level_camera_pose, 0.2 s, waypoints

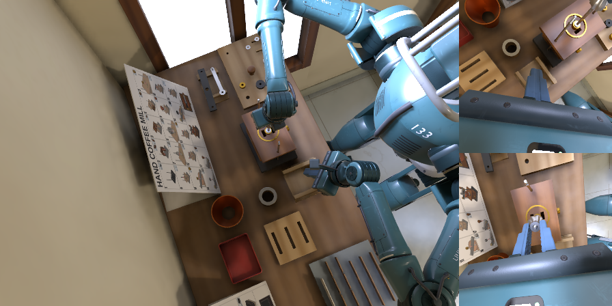R 26 1028 432, -10 97 24, 93 0 37, 17. L 135 1055 274, -49 84 25, 44 -1 90, 0. Base. Camera 1241, -8 95 31, 100 9 0
R506757358490597524593500537017 L534764318451584525544499590000 B500500500

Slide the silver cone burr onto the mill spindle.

R506760358491597524593500537007 L534764319452584524544499590001
